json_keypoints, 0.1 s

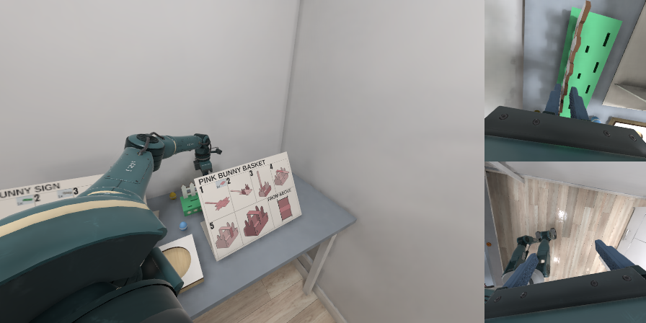R 274 -395 418, 0 0 -100, 0 -100 0, 110. L 468 625 109, 0 0 -100, -38 -92 0, 18. Base. Head 41 30. Camera 97 60 589, 65 57 -50, 66 -75 0
{"right": {"points": [274.3, -394.7, 538.0, 274.3, -329.7, 418.1, 274.3, -459.7, 418.0]}, "left": {"points": [468.2, 624.7, 228.9, 461.1, 607.4, 108.8, 475.5, 642.5, 108.9]}, "base": [0.0, 0.0, 0.000], "head": [0.722, 0.521]}

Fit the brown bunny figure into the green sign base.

{"right": {"points": [274.1, -394.6, 537.8, 274.1, -329.6, 417.8, 274.2, -459.6, 417.8]}, "left": {"points": [466.8, 624.8, 239.8, 459.6, 607.5, 119.8, 474.1, 642.6, 119.9]}, "base": [-0.1, 0.1, 0.000], "head": [0.719, 0.521]}
